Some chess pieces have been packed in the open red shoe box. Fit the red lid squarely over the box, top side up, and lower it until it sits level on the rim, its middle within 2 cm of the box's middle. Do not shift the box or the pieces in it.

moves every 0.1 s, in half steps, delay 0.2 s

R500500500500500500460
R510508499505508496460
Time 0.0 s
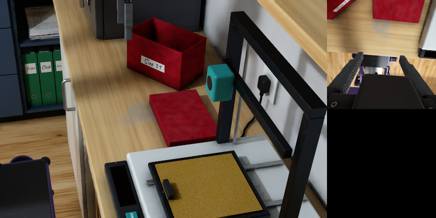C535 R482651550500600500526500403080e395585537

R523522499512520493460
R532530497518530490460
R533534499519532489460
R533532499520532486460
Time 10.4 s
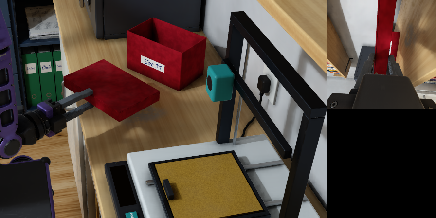C535 R464686536569500572500600500029e409598500

R548464585502496499500
R548470585500496500500
R549476587500496500500
R549480590500496500500
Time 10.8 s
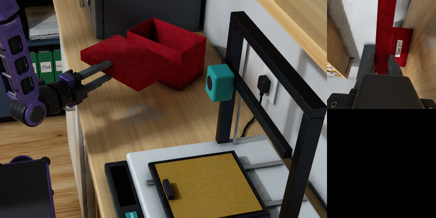C535 R474678555567500575500600500029e407593511

R550484591500496500500
R551490590500496500500
R553498589500496500500
R552506587500496500500
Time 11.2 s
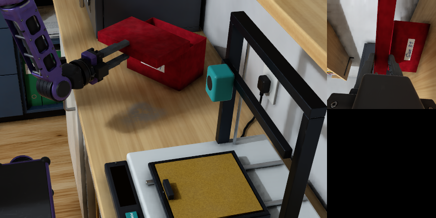C535 R485673574564500577500600500029e410594519

R545512577500496500500
R540518563499496498500
R527518545
R519516529
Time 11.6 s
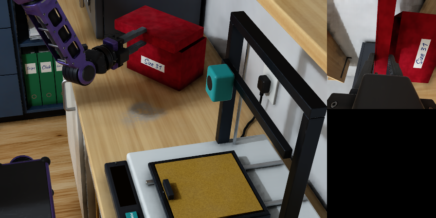C535 R495675592561500579500600500029e418599526

R509510514500500500500
hold
hold
hold
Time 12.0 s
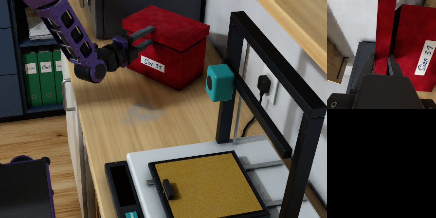C535 R499677598561500579501600500029e421602527

R503504503
R505508506503500500500
R505512506
R503512503
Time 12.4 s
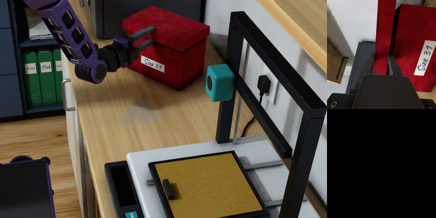C535 R499678599561499579501600500029e422603528

R500512500
R500512500
R500508500
hold
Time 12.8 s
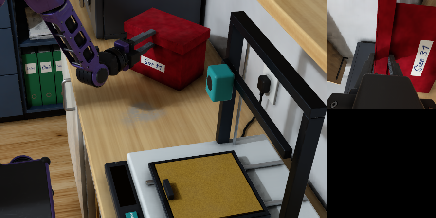C535 R500681599561499579500600501029e424605528

hold
hold
R500510500
R500520500
R500522500
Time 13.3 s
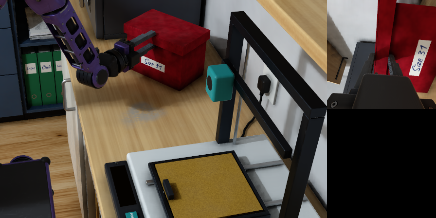C535 R500682599561499579501600501029e424606528

R500520500
R500516500
R500512500
hold
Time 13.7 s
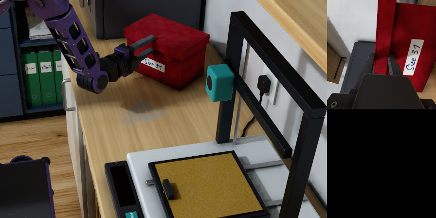C535 R500686599561499579500600501029e427609528

hold
R500504500498500501516
hold
hold
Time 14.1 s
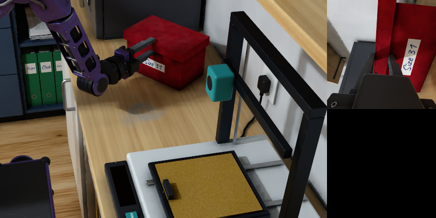C535 R500687599561499579501600501029e428609528

hold
R499498498500500500519
R490498488
R481498474500500500521
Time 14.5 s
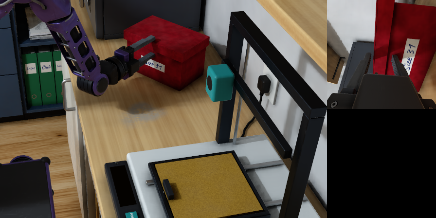C535 R499688599561499579500600501045e428609528

R467492454
R453484440
R448480434
R453482440
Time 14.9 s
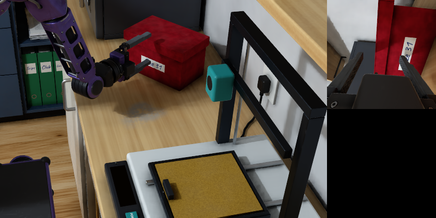C535 R495687593561499579500600500080e425607526

R472490463
R490496488
hold
hold
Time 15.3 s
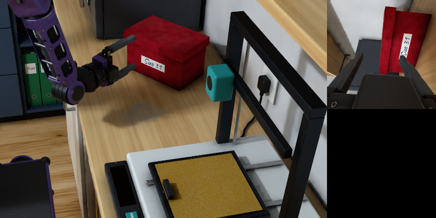C535 R486683581561500579500600500080e419601520

hold
hold
hold
hold
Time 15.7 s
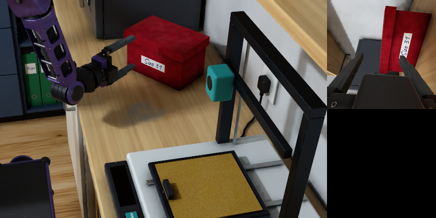C535 R486683582561499579500600500080e419601520

hold
hold
hold
hold
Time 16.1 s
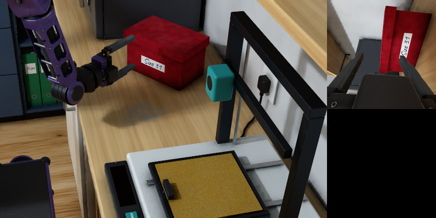C535 R486683582561499579500600501080e419601520

done
